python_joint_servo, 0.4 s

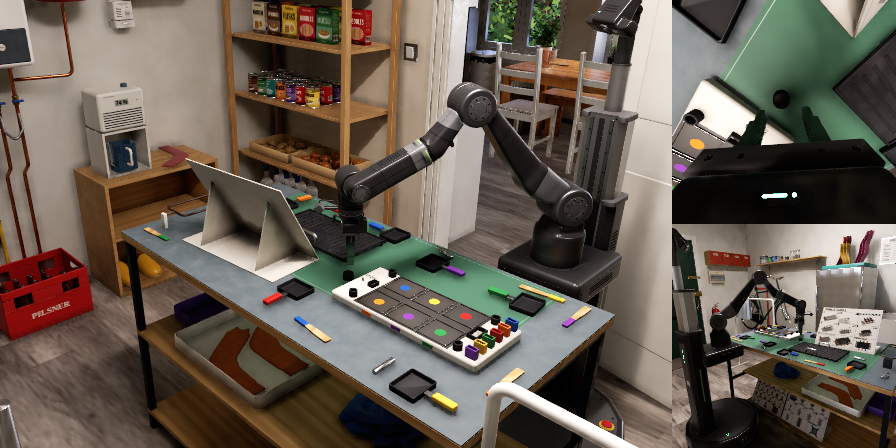R joints 30 53 63 0 64 13, 557 -368 71, -1 1 -100, -69 -72 0, 52. Torso joints 445. Base. Camera 1712 745 875, -64 -65 -40, -71 70 1
arm.servo_j([0.531, 0.931, 1.106, 0.002, 1.111, 0.228])
arm.gripper.move(0.052)
torso.move(0.445)
base.move(0.000, 0.000, 0.000)

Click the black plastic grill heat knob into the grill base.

arm.servo_j([0.530, 0.957, 1.096, 0.002, 1.086, 0.255])
